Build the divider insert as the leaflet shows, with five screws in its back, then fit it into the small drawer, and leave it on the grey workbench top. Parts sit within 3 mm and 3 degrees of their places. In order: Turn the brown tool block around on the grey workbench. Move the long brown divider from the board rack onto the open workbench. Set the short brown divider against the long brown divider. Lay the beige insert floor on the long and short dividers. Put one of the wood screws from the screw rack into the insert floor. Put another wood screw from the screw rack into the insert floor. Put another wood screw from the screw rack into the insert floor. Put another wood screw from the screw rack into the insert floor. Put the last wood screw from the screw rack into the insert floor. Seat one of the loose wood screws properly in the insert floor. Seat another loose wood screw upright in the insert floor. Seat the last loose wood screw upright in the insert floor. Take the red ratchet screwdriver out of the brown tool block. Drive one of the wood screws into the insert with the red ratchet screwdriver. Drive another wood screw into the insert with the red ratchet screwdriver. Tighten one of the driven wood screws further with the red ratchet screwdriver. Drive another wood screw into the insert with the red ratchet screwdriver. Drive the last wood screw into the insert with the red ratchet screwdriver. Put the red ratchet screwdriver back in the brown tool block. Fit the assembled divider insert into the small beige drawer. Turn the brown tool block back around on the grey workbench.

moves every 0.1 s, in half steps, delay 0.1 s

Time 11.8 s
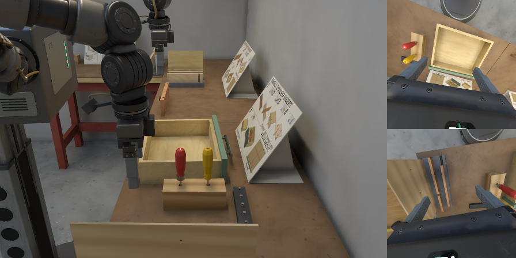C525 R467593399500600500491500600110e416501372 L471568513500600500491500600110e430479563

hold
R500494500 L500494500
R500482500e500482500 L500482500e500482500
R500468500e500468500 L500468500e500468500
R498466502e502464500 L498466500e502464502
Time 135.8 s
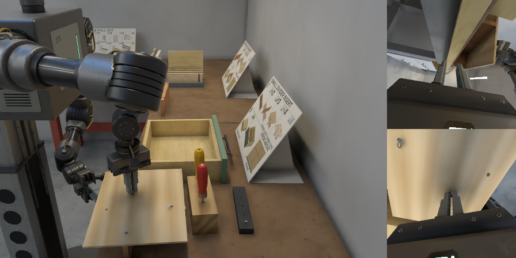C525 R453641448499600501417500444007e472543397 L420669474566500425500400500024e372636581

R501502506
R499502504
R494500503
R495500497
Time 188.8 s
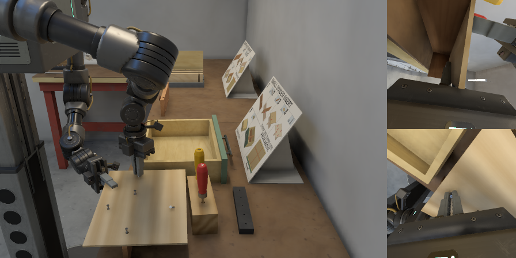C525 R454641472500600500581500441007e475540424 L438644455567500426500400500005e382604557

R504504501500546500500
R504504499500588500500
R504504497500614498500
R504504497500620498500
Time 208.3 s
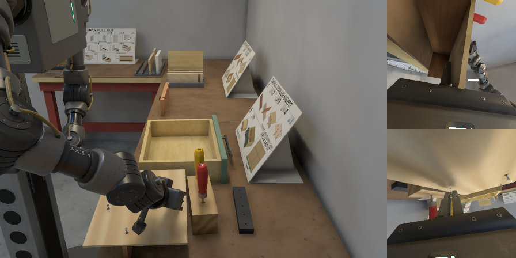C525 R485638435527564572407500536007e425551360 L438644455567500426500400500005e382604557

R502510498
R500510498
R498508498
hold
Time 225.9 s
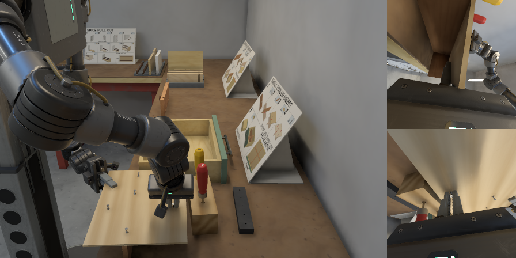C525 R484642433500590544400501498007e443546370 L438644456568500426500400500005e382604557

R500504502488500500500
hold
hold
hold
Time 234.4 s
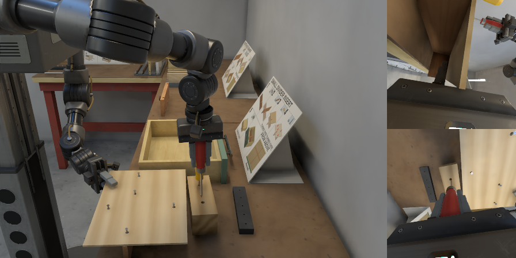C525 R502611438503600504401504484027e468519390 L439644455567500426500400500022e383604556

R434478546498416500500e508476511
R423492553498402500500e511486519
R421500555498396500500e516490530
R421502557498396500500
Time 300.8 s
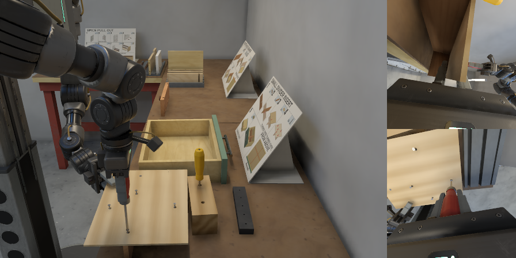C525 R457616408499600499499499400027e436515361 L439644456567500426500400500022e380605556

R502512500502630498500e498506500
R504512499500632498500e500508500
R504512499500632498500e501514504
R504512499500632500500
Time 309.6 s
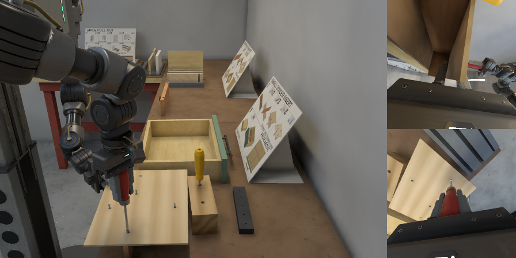C525 R457616408500600499451500413027e435517361 L439644456567500426500400500022e380604556

R502510498500366500500
R502510498500366500500
R502510498502366500500
R502510498502368500500e500500502
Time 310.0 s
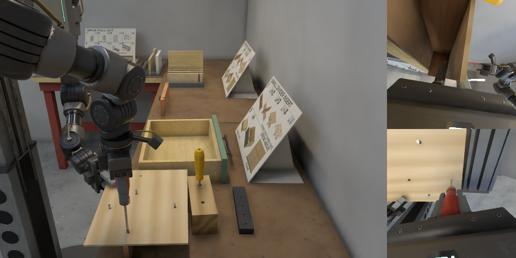C525 R457616408500600499538499407027e436516361 L439644456567500426500400500022e380604556

R502510500502368500500e502496500
R502510500502368500500e502496502
R502510502502368500500e502496502
R504512501502366500500
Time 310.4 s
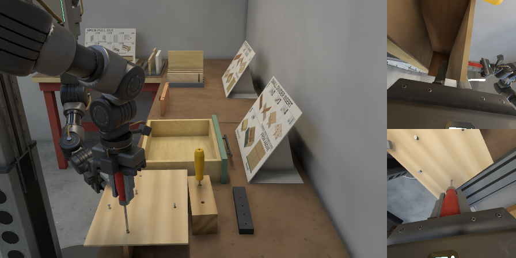C525 R457616408500600500596500471027e436514361 L439644456567500426500400500022e380605556

R504514501502368500500
R502514502502366500500
R502514502502384500500
R502516500502466502500e502506502
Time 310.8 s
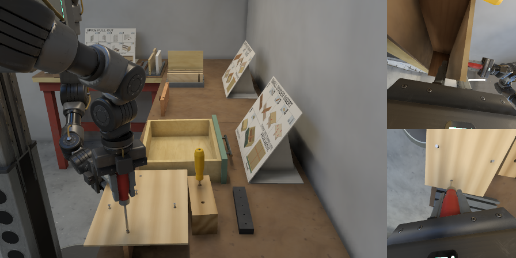C525 R457616408500600499583500556027e437513362 L438644456567500426500400500022e380604556

R502516500502558502500e500506498
R500516500502614500500e495510495
R498516500502628498500e494516497
R498516500502632498500e491516491
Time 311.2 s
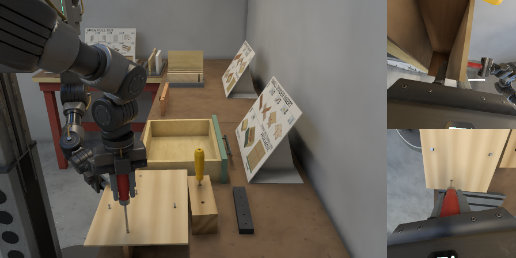C525 R457616408500600499598501522027e437513362 L439644456567500426500400500022e380604556

R500514500504632497500e489518493
R500514500504632499500e491514495
R500514502502630500500
R500514502502632498500
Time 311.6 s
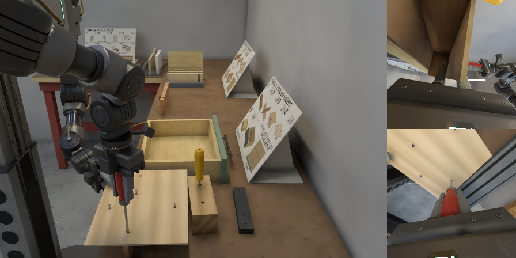C525 R457616408500600500578500438027e436515361 L439644456567500426500400500022e380605556

R502514502502634498500
R502514500502634498500e496514499
R504516499502630498500e498510498
R502516500502632498500e498514502
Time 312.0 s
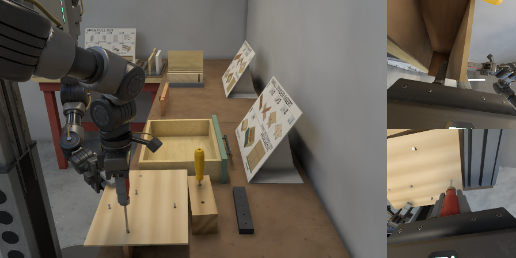C525 R457616408500600499500499400027e436516361 L438644456567500426500400500022e380604556

R502516500500632500500e498516498
R502516500500634500500e498516498
R502516500502632500500e498514502
R502516500500632498500
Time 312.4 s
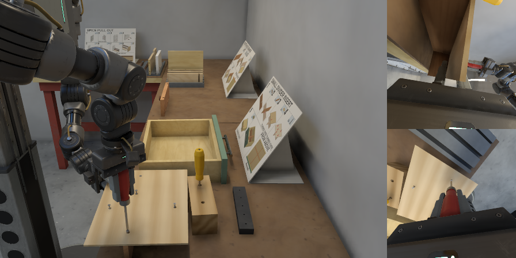C525 R457616409500600499422499438027e436517361 L439644456567500426500400500022e380604556

R502516500500632498500
R504516499502632500500
R504516497502632500500e496512499
R502516498502632500500e496510499
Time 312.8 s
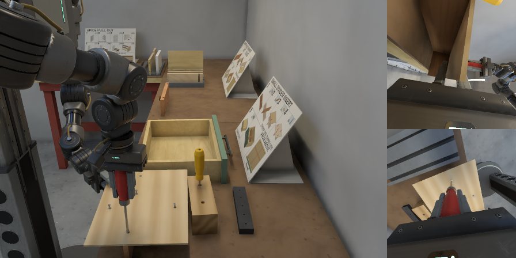C525 R457616409500600499402500521027e435519361 L439644456567500426500400500022e380604556

R502516500502634498500e496514501
R502516500502634500500e494518499
R502516498502634500500e491516495
R502516498502632500500e491514495
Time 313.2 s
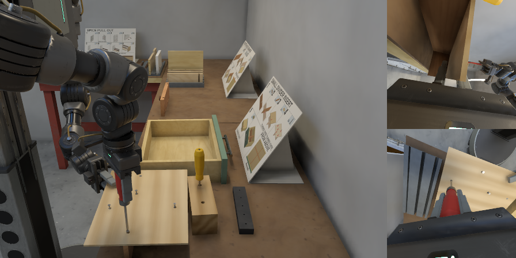C525 R457617409499600499456501590027e435520361 L438644456567500426500400500022e380604556

R500516498502614498500e491512495
R500516498502534500500e493508495
R500514500504440499500e498502500
R500514500502386502500
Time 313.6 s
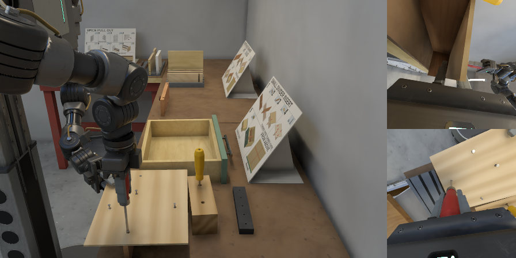C525 R457617408500600499503501600027e434521360 L438644456567500426500400500022e380604556

R500514500502370500500
R500514502502366500500
R498514502502366500500
R498514500500368500500e507500507
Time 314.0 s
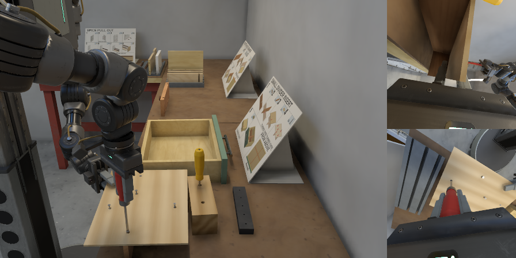C525 R457617409500600499426500567027e434520360 L439644456567500426500400500022e380604556

R498512500500368500500e505496503
R500512500502366502500e502496502
R500512498502368502500
R500512498502366502500
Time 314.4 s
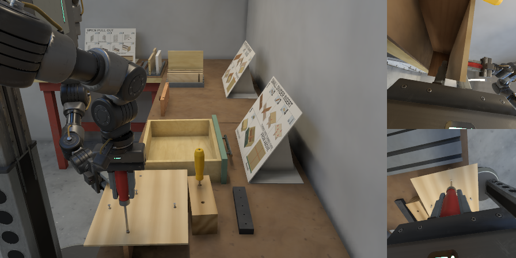C525 R457617409500600499401500484027e435518361 L439644456567500426500400500022e380604556

R498512498502366500500
R500512500500368500500e502500500
R500512500500366500500e504496501
R502512498502366500500e500498502
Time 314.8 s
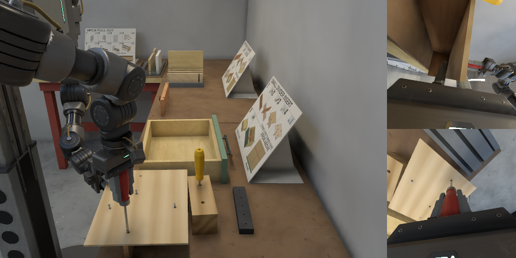C525 R457617409500600499451499413027e435518361 L438644456567500426500400500022e380604556

R502512498502368500500e498498498
R502512498502368500500e498502500
R502512498502366500500
R502512500502366500500e500500502
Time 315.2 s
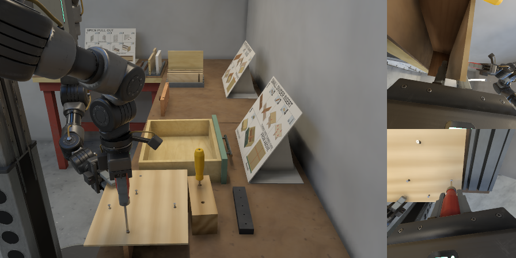C525 R457617408500600499537499407027e436516361 L438644456567500426500400500022e380604556

R504512499502368500500e503498504
R504512499502366500500e503498504
R504512501502368502500e502500500
R504514501502366500500e502500502
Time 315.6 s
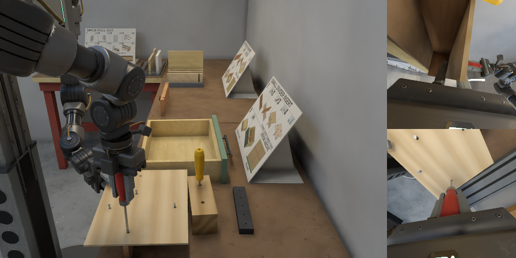C525 R457617408500600499596500471027e437515361 L439644456567500426500400500022e380604556

R502516502502366500500
R502516500502368500500
R502516500502376502500
R502516500502418502500
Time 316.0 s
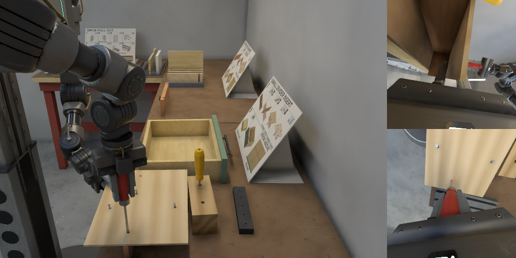C525 R457617408500600499583500556027e437513362 L438644456567500426500400500022e380604556

R502516500502462502500
hold
R500516500
hold
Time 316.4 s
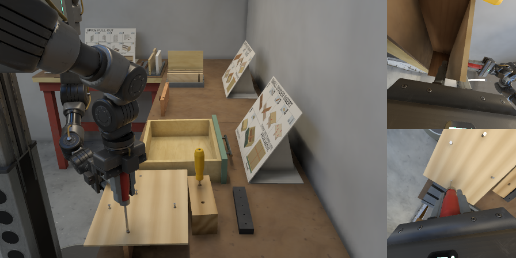C525 R457617408499600499566501575027e438513362 L439644456567500426500400500022e380604556

R500516500502526500500
R500516500504572499500e496508499
R500516500504612499500
R500516500504628499500
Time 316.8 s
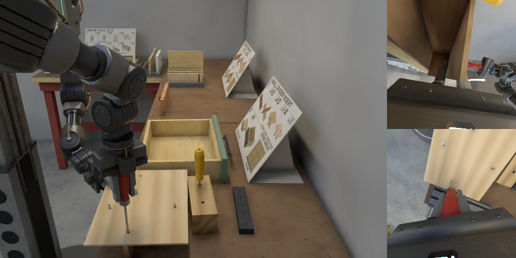C525 R457617408500600499586501552027e438513362 L439644456567500426500400500022e380604556

R500516500502630500500
R500518500502632498500e493514493
R500518500502630498500
R500518502504630497500
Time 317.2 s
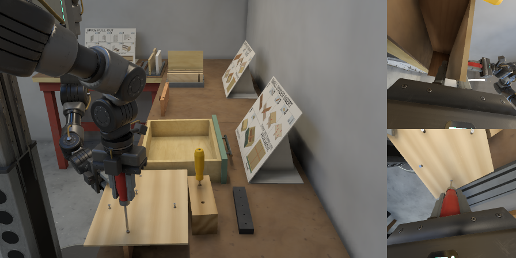C525 R457617408500600499594500467027e437515362 L438644456567500426500400500022e380604556

R500518502504632499500
R500518502504632497500e494516497
R500518502502632498500e498516500
R502518502502632500500e498516500
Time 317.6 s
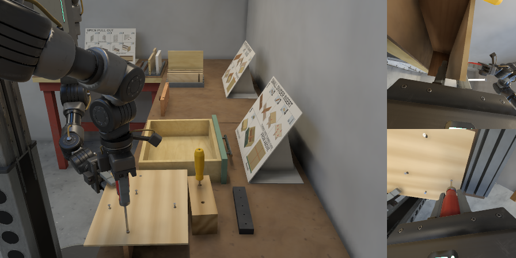C525 R457617408501600499533499405027e436516361 L438644456567500426500400500022e380604556

R502518502502630500500e498514498
R502518500502632500500e498514500
R502518500502632498500e495514497
R502520500502632498500e496518499
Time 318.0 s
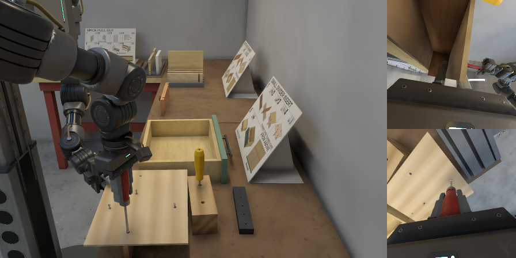C525 R457617409500600499447499415027e436517361 L439644456567500426500400500022e380604556

R502518500502632498500e496516499
R502518500502634500500e496516499
R504518499502632500500e496518499
R504518499502630500500e496518499
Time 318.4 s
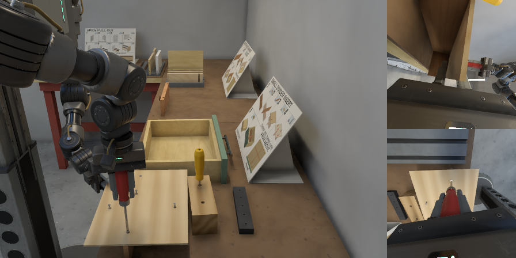C525 R457617409500600498401500489027e436519361 L438644456567500426500400500022e380604556

R504518499502632500500e496516499
R504520499502634498500e496514499
R502520500502634498500e494516497
R502520498502632498500e491516495
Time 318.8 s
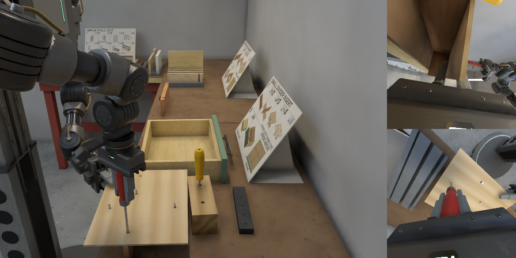C525 R457617409500600498429501571027e436520361 L438644456567500426500400500022e380604556

R502520498504632499500e489514493
R501520496504632499500
R500518498504578499500
R500516500502482500500
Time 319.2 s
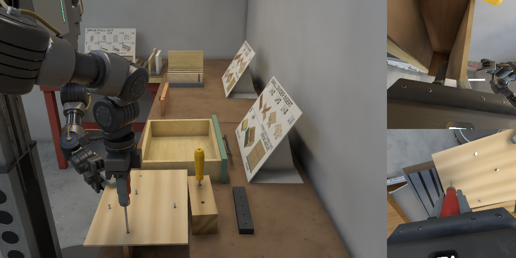C525 R457617408499600499508501600027e435521361 L438644456567500426500400500022e380604556

R500514502502406500500
R500514502502374500500e503502504
R500516502502370502500e502500500
R500516500502366502500e502498500
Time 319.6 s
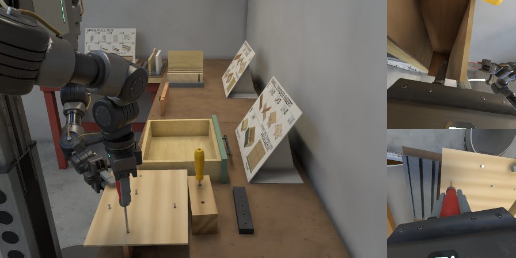C525 R457617409500600499452501588027e435521361 L439644456567500426500400500022e380604556

R500516500502368500500e500504502
R498516500502368500500e500504502
R498516500502368500500e500504502
R498516498502368500500
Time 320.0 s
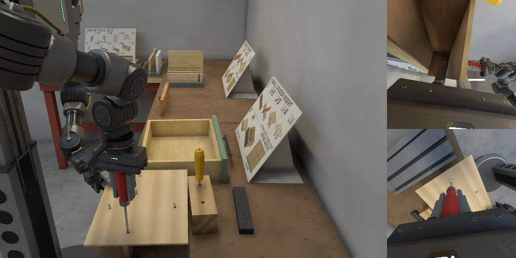C525 R457617409500600499400500507027e435519361 L438644456567500426500400500022e380604556

R500516498502366502500
R500514498502366500500e500498502
R500516498502368500500
R500516498502366500500
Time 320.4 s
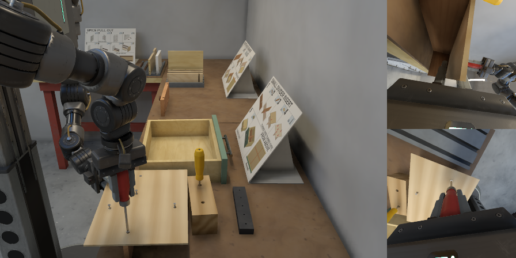C525 R457617409500600499433500426027e436518361 L438644456567500426500400500022e380604556

R502516498500368500500
R502516498502368500500e500500502
R504516497502368500500
R504516497502366500500
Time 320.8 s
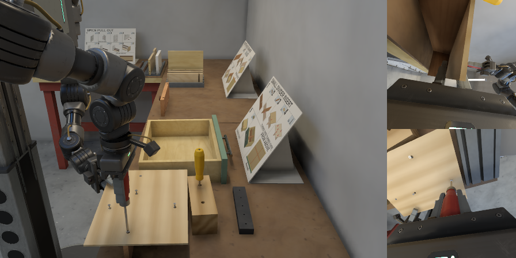C525 R456617408500600499504499400027e436517361 L438644456567500426500400500022e380604556

R504516499502366500500
R504516499502368500500e502498502
R504514501502366500500
R504514501502368500500
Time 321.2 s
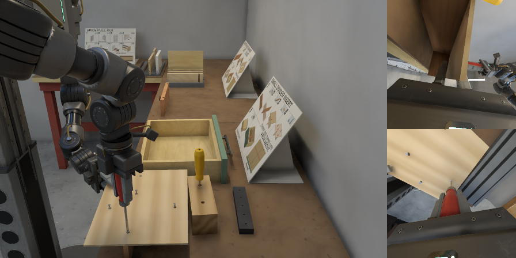C525 R457617408500600499581499441027e436516361 L438644456567500426500400500022e380604556

R504516501502368500500
R504516499504366501500
R504518499504366501500e503502504
R502518500502368502500e504500501
